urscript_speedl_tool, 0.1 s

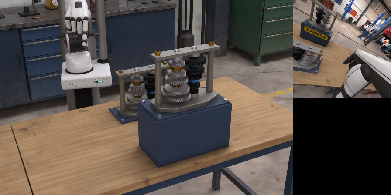R -307 532 1803, 0 100 -1, 7 -1 -100, 100, tips 22 -16 175, 21 148 176, 9 62 106, -14 57 94, -30 56 84. Base. Camera 1676, -1 43 91, 100 2 0

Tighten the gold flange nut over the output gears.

speedl(in_tool([0.000, 0.000, 0.000, 0.00, 0.00, 0.00]), a=5)
rq_move(68)
set_thumb([0.000, 0.000, 0.000])
set_index([0.000, 0.000, 0.000])
set_middle([0.000, 0.000, 0.000])
set_ring([0.000, 0.000, 0.000])
set_little([0.000, 0.000, 0.000])
set_base([0.000, 0.000, 0.00])
